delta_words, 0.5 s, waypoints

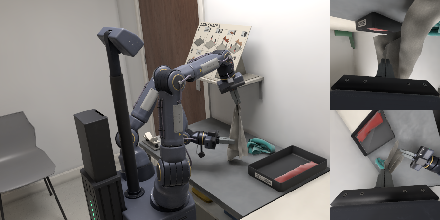R 265 577 1548, 30 95 11, -95 30 -7, 2. L 233 768 1533, 95 7 -29, 29 -2 96, 2. Base. Camera 913, -4 35 93, 99 11 0

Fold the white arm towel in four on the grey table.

R left 2 down 2 near 1 tipaway 1 ccw 2 open 1 L left 24 up 2 away 7 tipaway 4 cw 2 tipleft 4 open 1 B500500500
